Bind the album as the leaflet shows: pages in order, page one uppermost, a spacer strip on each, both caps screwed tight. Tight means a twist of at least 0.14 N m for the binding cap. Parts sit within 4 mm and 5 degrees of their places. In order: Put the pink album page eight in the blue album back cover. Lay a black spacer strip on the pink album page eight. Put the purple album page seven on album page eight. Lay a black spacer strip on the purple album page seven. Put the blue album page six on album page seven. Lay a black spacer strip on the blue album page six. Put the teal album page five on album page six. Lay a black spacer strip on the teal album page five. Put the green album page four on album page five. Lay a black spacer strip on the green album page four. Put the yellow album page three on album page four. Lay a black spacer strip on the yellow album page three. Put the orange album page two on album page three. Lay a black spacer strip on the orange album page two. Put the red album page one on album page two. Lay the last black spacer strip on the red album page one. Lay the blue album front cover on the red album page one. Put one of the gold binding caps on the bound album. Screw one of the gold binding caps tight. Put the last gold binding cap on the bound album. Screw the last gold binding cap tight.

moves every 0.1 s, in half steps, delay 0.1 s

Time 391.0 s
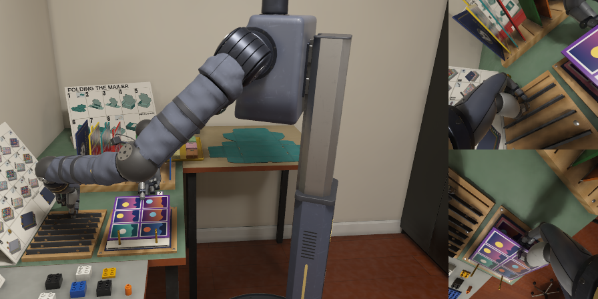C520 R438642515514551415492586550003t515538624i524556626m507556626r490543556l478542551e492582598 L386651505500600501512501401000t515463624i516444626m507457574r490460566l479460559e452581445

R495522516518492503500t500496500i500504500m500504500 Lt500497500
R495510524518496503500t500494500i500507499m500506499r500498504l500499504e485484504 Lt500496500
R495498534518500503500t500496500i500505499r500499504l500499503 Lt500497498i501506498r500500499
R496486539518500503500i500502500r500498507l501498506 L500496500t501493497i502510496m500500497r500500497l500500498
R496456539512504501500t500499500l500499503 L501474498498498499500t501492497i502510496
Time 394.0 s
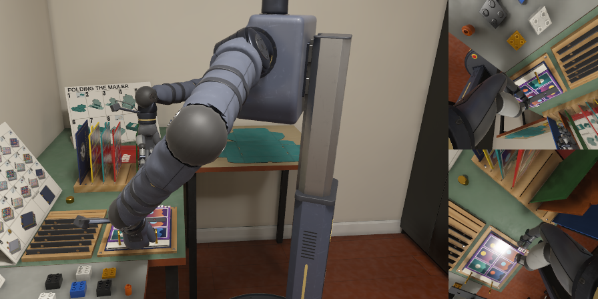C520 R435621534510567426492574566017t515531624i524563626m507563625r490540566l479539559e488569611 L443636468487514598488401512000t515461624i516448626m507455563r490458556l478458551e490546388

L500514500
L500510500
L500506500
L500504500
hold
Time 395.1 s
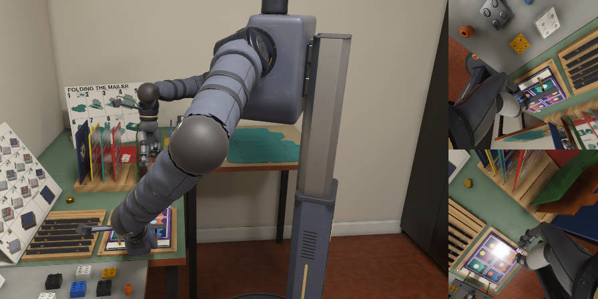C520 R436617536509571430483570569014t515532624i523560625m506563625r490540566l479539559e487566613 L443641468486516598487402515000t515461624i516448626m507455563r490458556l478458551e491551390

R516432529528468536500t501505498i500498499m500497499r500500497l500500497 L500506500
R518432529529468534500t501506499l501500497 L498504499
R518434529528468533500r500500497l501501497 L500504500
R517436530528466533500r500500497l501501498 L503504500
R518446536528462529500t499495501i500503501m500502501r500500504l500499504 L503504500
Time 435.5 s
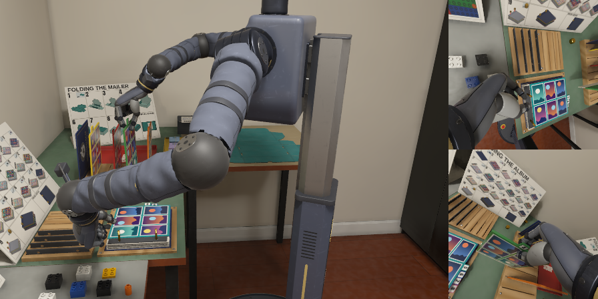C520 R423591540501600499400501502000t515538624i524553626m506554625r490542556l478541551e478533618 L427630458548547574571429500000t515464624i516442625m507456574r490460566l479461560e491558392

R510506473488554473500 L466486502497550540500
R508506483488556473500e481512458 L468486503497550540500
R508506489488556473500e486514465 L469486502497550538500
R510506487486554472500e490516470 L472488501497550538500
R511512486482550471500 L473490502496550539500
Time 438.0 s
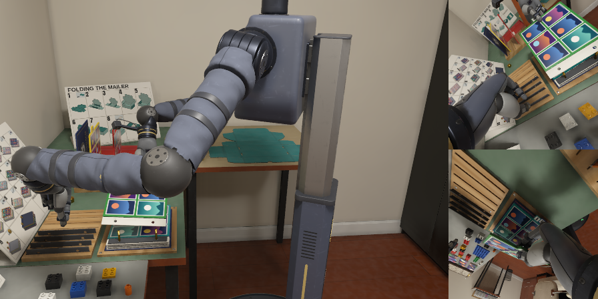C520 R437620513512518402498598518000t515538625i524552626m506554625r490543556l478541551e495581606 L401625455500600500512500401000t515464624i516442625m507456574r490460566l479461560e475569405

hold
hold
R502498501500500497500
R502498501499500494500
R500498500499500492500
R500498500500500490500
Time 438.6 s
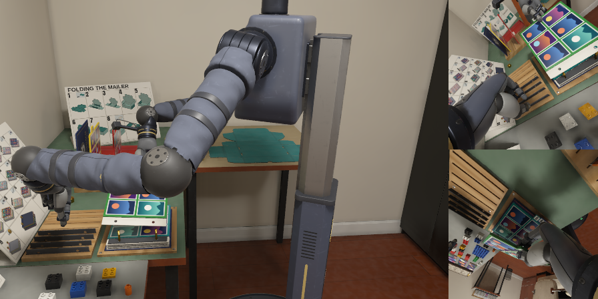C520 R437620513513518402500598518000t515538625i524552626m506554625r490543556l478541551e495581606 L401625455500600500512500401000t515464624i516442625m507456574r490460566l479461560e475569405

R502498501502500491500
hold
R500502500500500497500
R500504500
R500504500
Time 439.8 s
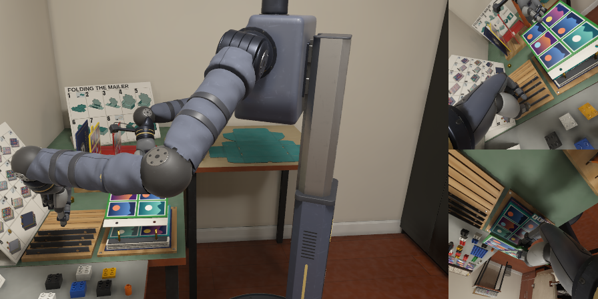C520 R437621513514517402507598518000t515538625i524552626m506554625r490543556l478541551e494581604 L401625455500600500512500401000t515464624i516442625m507456574r490460566l479461560e475569405

R500524500 L472536564
R499518502 L464546578
R500512500504500501500 L464548585
R500506500509500502500 L466544579
R500502500512500501500 L473534560
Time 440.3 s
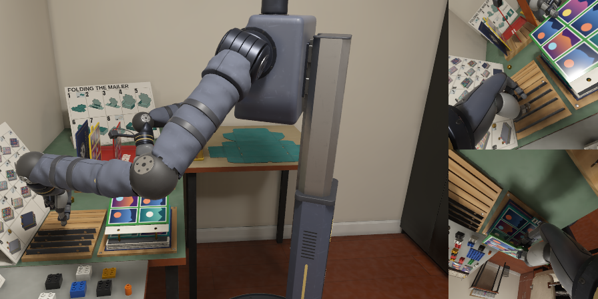C520 R437626513516519403507598520000t515538625i524552626m506554625r490543556l478541551e493581602 L393635473501600500512500401003t515466624i516440625m507456574r490460566l479461560e465578420

R500502500512500501500 L480522540
R501502498512500501500t504517494 L490510520
R501502498509500502500
hold
hold
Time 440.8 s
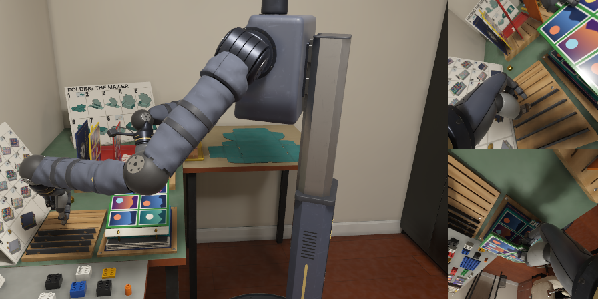C520 R437627513515529405506595530000t515538625i524552626m506554625r490543556l478541551e491580602 L389641483500600500512500401003t515466624i516440625m507456574r490460566l479461560e460581430

hold
R500508503506500499500 L500516500
R500514503510500500500 L500532500
R500516503512500501500 L502536501
R500516503513502502500 L502530501
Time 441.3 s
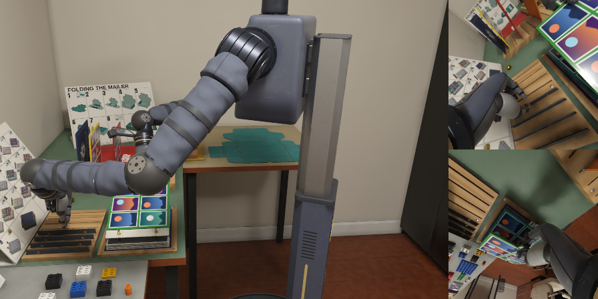C520 R438629513515533407506594534000t515538625i524552626m506554625r490543556l478541551e490579601 L389644482500600500512500401003t515466624i516440625m507456574r490460566l479461560e461582431

R500516503513500502500 L500524500
R502516501512500501500 L500520500
R502514501510500500500
R502512501510500500500
L500500500
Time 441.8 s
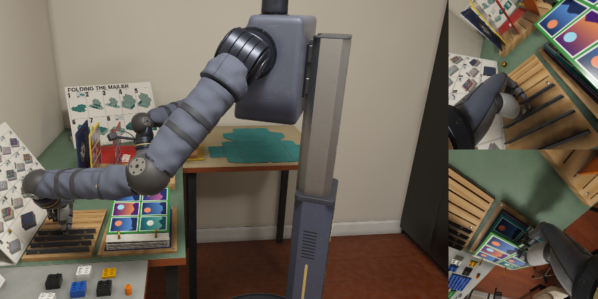C520 R438634514515543411504590544000t515539624i524553626m507555625r490543556l478541551e489578599 L389651483500600500512500401003t515466624i516440625m507456574r490460566l479461560e460583434

R500502500
hold
hold
R502510501504496505500t503512496i498493498m499495498 Lt500496500i500504500
R500520503509492512500t501504498i499498499m500498499 Lt500495500
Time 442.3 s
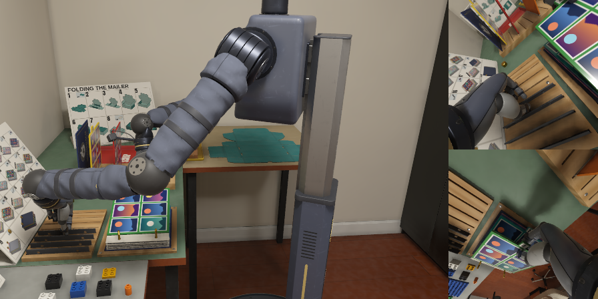C520 R438635514515546412504588547000t515539624i525553626m507555626r490543556l478541551e488578599 L389651483500600500512500401003t515466624i516440625m507456574r490460566l479461560e460583434

R499526504510488513500t500499500i500500499m500501500e492494497 Li500505500
R498526506512488511500t500498500i500501499m500502499 Lt500496500i501505500
R498520513514490511500t500496500i500502499m500503499 Lt500496500i501505500
R497514520516494509500t500496500i500503500m500504500 Lt500496500i501505499
R497508528517498508500t500493500i500509500m500506501r500498504l500500503 Lt500497499m500500499l500500499
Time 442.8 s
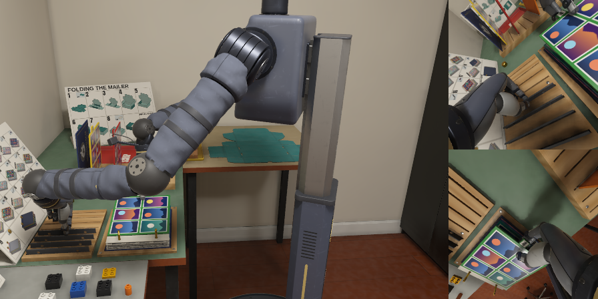C520 R437642517517557420489582556007t515535624i525556625m506558625r490543556l478541551e487577598 L389650483500600500512500401000t515461625i516445626m507456574r490460566l479461560e460583434

R497498530516500505500t500495500i500509500m500504500l500499503 L502496501t501493497i501508497m500500497r500500497l501500498
R497470538513502502500t500498500i499507499r500498507l501498506 L503472500500498500500t501492496i501509496l501500497
R494442545509506502500i498503499l500499503 L505448496502492494500t501490497i502510497m500500497r500500497
R494420548506508502500i498500500r500500504 L514446491504472475500m500500497r500500497l501500497
R495412546503508500500i500497500r500500502l500500502e498458549 L524456485506450459500m500500497r500500497e506486469
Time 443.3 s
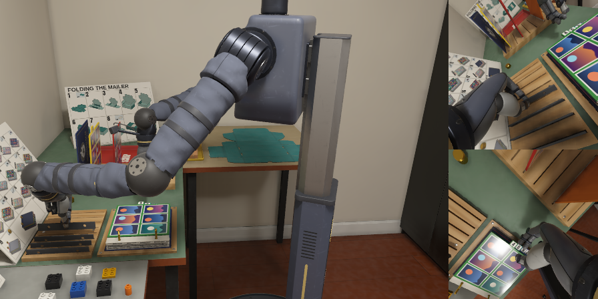C520 R436635527513567427488575566019t515531624i523566625m506563625r490540563l478540556e486573604 L390643482504600501518500402000t515460624i517447626m507456571r490460563l479461557e461582431

R495426536500508500500r500500502e498464539 L527462480507440450500t501491497m500500497r500500497l500500498
R498450523498506499500r500500502e501476526 L527466478508438449500m500500497r500500497l500500498
R500476510l501500501 L530468477510436447500
Rl501500501 L531468476508436446500t502491497m500500497r500499497l500499498
R500500500 L532472477508438446500
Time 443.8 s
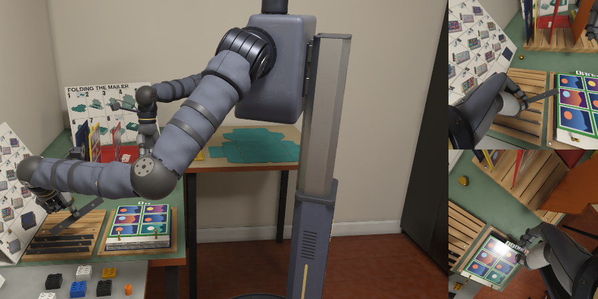C520 R435620534509567426492574566017t515531624i524563625m506563625r490541566l479540558e486565613 L399633477543587523566486426000t515460624i517447626m507456566r491460559l479461553e466579422

Rl500499501 L534474481508438446500m500500497
L537478480507438448500m500499498r499499499l500499499
L543484480507438448500
L549492482508438446500
L553498482508440443500r500498499l500499499
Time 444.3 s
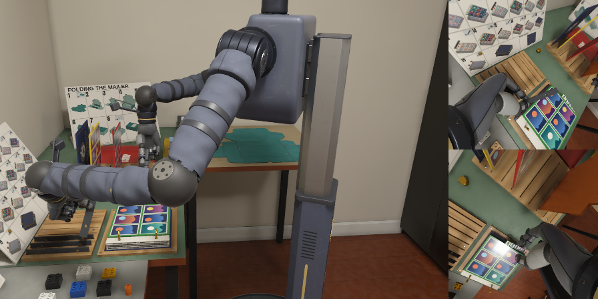C520 R435620534509567426492575566017t515531624i524563625m506563625r490541566l479539559e486565613 L410626473556558559582451471000t515460624i517447626m507455563r490458556l478459552e477577411

L556506482508440443500
L559512484505440444500
L562516487505442444500e556474462
L563516490508442443500e555472466
L564516491508440443500
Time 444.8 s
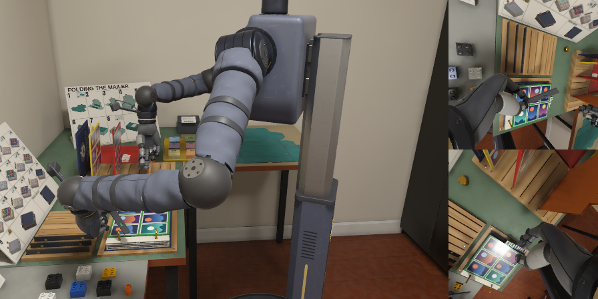C520 R435620534510567426492575566017t515531624i524563625m506563625r490541566l479539559e486565613 L426628470535528589551414507000t515460624i517447626m507455563r490457556l478458551e492571400

L565516494506442442500
L565516494506444445500
L560516493507446448500
L546526495504460461500t503491497
L525534496502478477500
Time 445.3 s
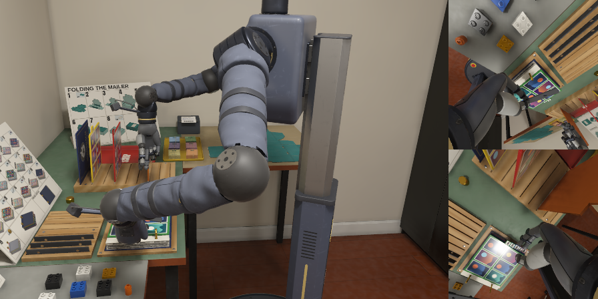C520 R435620534509567426492575566017t515531624i524563625m506563625r490541566l479539559e486565613 L441632468493514599496401514000t515460624i518447626m507455563r490457556l478458551e508564393

L508530499500490490500
L502522501
L500516500
L500510500
L500506500
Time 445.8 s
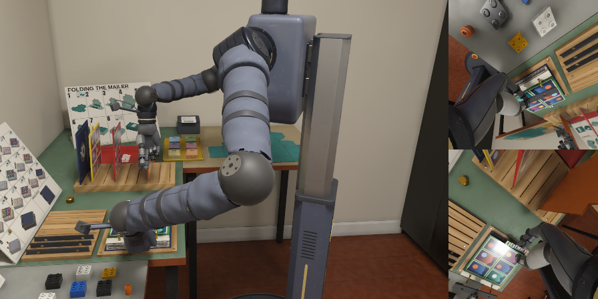C520 R435620534509567426492575566017t515531624i524563625m506563625r490541566l479539559e486565613 L443638468487514598488402513000t516460624i518447626m507455563r490457556l478458551e510566394

L500506500
hold
hold
hold
R492484504507492508500t500502500i500501501 L502502501498500496500
R481466508515484516500t500506498i499499499m500497499r500500499l500501499 L503506500495500494500
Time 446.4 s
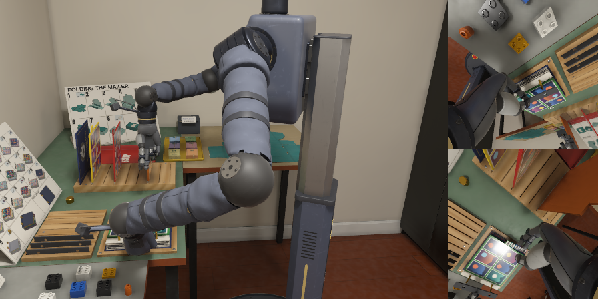C520 R435620534509567426492575566017t515531624i524563625m506563625r490541566l479539559e486565613 L443639468488514598488402513000t516460624i518447626m507455563r490457556l478458551e510567395

R468450513521478526500t500501500i499500500m500499500r500499500l500501500 L501506498495502494500
R460438517526472532500t500504499i500498500m500498500r500500499l500500499 L498506499496502492500
R458432519528468536500t500506498i500497499m500497499r500500497l501500497 L498508499
R460432517528468536500t500499500i501498500m500500501r500500501l501500501 L499508502
R459434522529468534500t500499500i500501500m499500500r500500501l500500501e481442506 L499506502
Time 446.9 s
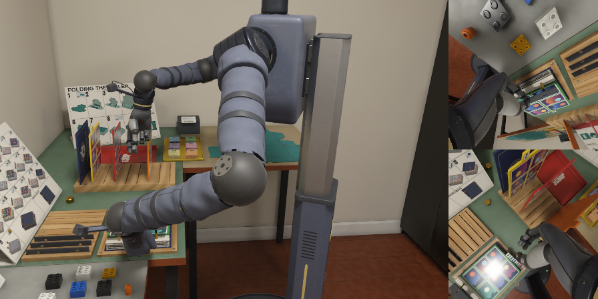C520 R426607539506582443459554574010t515536623i523562625m506560625r490540565l479539558e480554613 L443641467489519598482403517000t516460624i518447626m507455563r490457556l478458551e507567395

R459438524528466533500t500502500i500499500m500498499r500500499l500501500e487442510
R454448531527462530500t500497501i500500501m500501500r500500501l500500501 L501502498
R451460538525460526500r500500501
R447474548524458521500 L503502500
R442486554522458517500 L503502502t503491497i500510496
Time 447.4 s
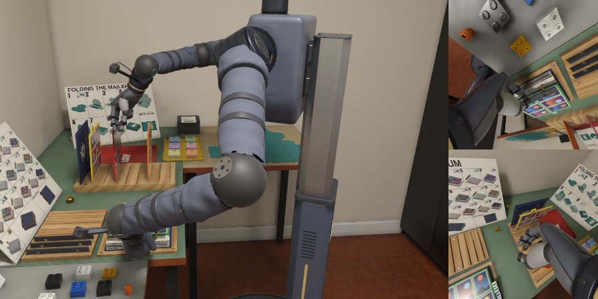C520 R413592547495594466424518562012t515534624i524561626m506561625r490540566l479539559e478540617 L443642467489519598482403517000t516460624i518447626m507455563r490457556l478458551e507568395

R438498559520456513500e512476524 L500506503
R436506562521454508500 L499508502
R435512564522452507500 L500508500
R434514565521452506500
R434514565519454504500 L500502500
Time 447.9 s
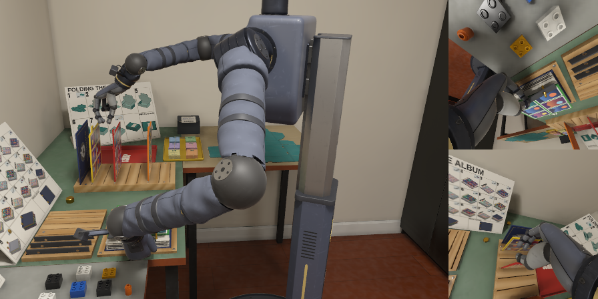C520 R396592564495599485403499525014t515533624i524561626m506561625r490540566l479539560e480535622 L443644468489519598482403517000t516460624i516447626m507455563r490457556l478458551e507569396

R437512560518458506500
R452510547515466506500e493498490
R468508533510476503500e491496488
R484504515506488502500
R495502504
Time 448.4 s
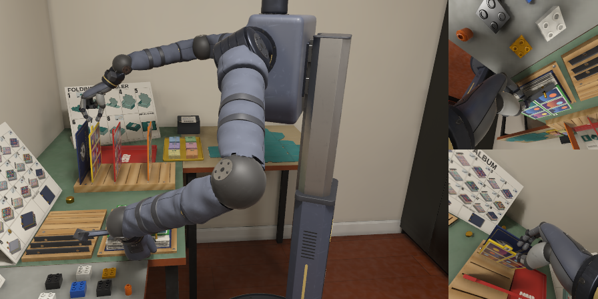C520 R381595579494600499401494489014t515533624i524561626m506561625r490540566l479539560e478534619 L443644468489519598482403517000t516460624i516447626m507455563r490457556l478458551e507569396

hold
hold
R502520501 L502500501498500503500
R503540502 L502500501495500506500
R502546501 L500500500494500505500
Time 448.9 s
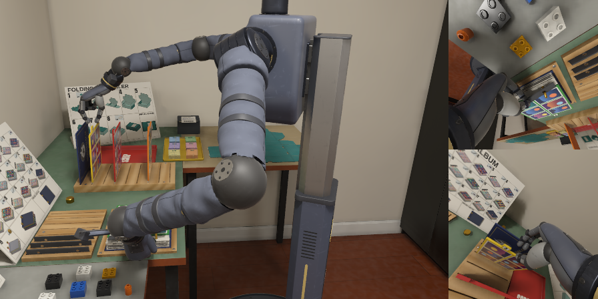C520 R381598580494600500401494488014t515533624i524561626m506561625r490540566l479539560e478535619 L443644468489520597484403518000t517460624i516447626m507455563r490457556l478458551e507569396

R500540500 L500502500494502505500
R502536501 L500502500494502508500
R500530503 L500502500494500508500
R500518500 L502500501492500507500
R500506500 L500500503494500505500t501491497
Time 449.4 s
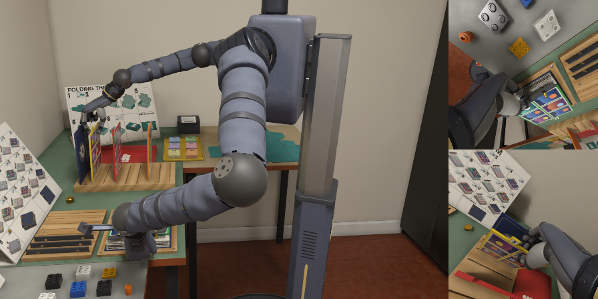C520 R381608580494600500401494488014t515533624i524561626m506561625r490540566l479539560e478541617 L443645468488525596490403524000t517460624i516447626m507455563r490457556l478458551e508567395

L500500500495500506500
L500500500495502506500
L500500500495502506500
L499502502495500506500
hold
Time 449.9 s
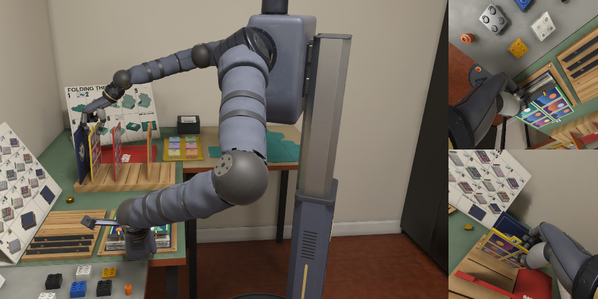C520 R381608580494600500401494488014t515533624i524561626m506561625r490540566l479539560e478542617 L443645468488529595496404529000t516460624i516447626m507455563r490457556l478458551e508566394

hold
hold
Rt500504500i500494499m500495500 Lt501495499i501505499
Lt501500500i500501500
Rt500504500i500494500m500495500 L501498498t500502500i500499500
Rt500504500i500496500m500495500 Lt500503500i500498500
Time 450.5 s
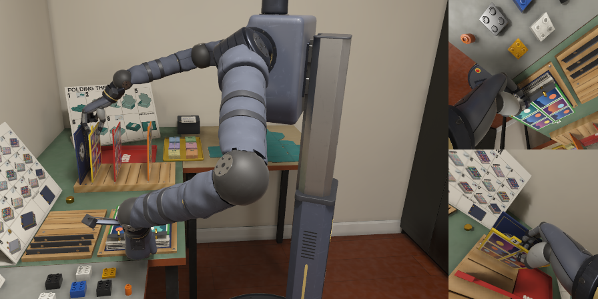C520 R381608580494600500401494488007t515535624i524557625m506558625r490540566l479539560e478542617 L443646468487530595497405530000t516461625i516446626m507455563r490457556l478458551e508566394

Ri500495500m500495500 Lt500503500i499495500
Rt499500500i500499500m500497500 Li499494500
Rt500506498i499497499m500499499r500500499l500500499 Lt500502499i499493499
Rt501512496i498496498m500497497r500500497l500500497 Lt500500499i499494500
Rt502515494i498494497m499495496l501500497 Lm500500502r500501502l500501501
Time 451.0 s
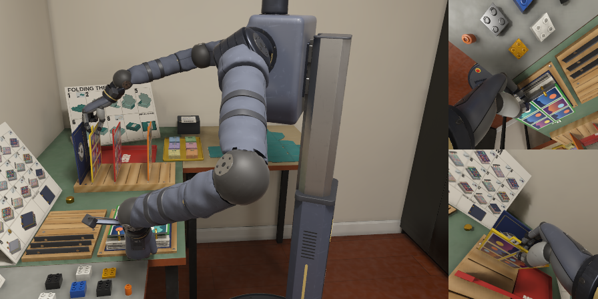C520 R381608580494600500401494488002t515536625i524554626m506554626r490540566l479539560e478542617 L443645468487530595497405530000t516465625i516444627m507455563r490457556l478458551e508566394

Rr500500497 Li500496500
Rt501513495i499492497m499493497r500500497l501501498 Lm500500502l500501501
Rl501500498 Li499496500m500500502r500500502l501500501
Rr500500497l500500498 L502500491l501500501
Rr500500497l500500498 L503498472i499495501m500501501l501500501
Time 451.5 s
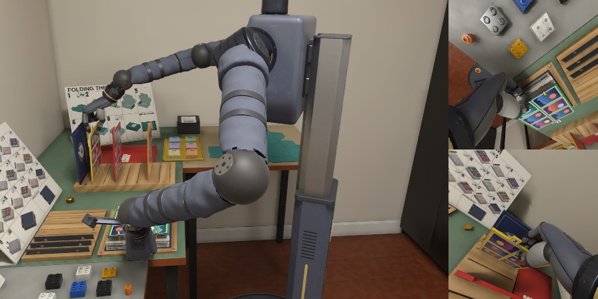C520 R381608580494600500401494488000t515538624i524553625m506554625r490540561l479540555e478542617 L443645468487530595497405530001t516465624i516443624m507455565r490458558l478459552e508566394

R500488500 L498488463498512509500l500500501
R500470500m500494497r500501497l500501498 L484474471496530522500i500500501m500501503r500501503l500500502
R498450496500500497500 L473464480494544531500i500502500m500502504r500502503l500500503
R498438486499500492500e489460494 L467460488495552536500t499500501m500501504r500501504l500500503
R500442457500502490500r499501499l500501499e477456478 L463462492497554538500m499501503r500501503l500500503
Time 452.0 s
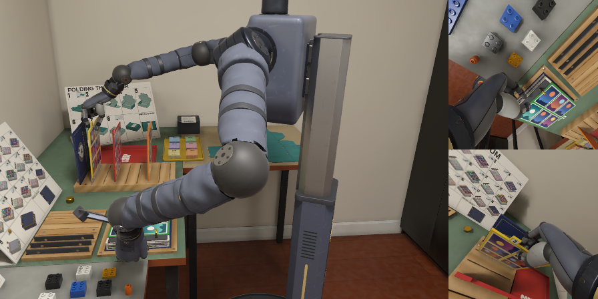C520 R380602580494600500401494488000t515538624i524553625m506554625r490541557l479540552e478539618 L441640461502532595517406531001t516465624i516440626m507457569r490459561l478459555e507561391

R503460415502504494500 L461468496497554538500t499500500i500501500r500501503
R509478387502506497500 L461474496496554539500m500500502r500500502
R510486380501508498500r500502499 L460478497496554539500r500500502l500500501
R509492382500508500500 L460482497494554538500m500499502
R509494382499508502500e469494424 L463482500494554538500
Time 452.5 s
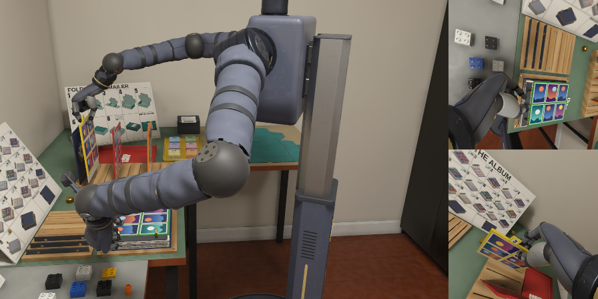C520 R382593557499600500400499492000t515538624i524553625m506554625r490542556l478541551e471532607 L431632459536542583561422513000t515465624i516441626m507458573r490460565l478460558e499562393

R513496395497518498500 L463482500496554539500l501501502
R523498420496532489500e482510431 L463482500496554539500
R534502448493544480500e488520443 L466484502496554539500l501501501
R538504473489550474500e494512461 L468484503496552539500
R540504487488552473500e494504468 L469486504496552539500
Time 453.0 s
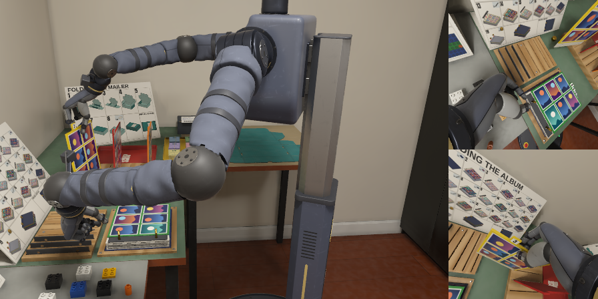C520 R388592532507600496402507516000t515538624i524553625m506554625r490543556l478542551e465534588 L422628457553563557583449478001t515465624i516442626m506457574r490460566l479461560e489566397

R540502493489554474500 L470488503494554541500
R543506492488552473500 L474492501494554541500
R544510491483550472500e499504492 L476494499496552539500
R546516492479546472500e500512503 L476494499496552539500
R546520495473540472500e506528519 L474494501496554539500
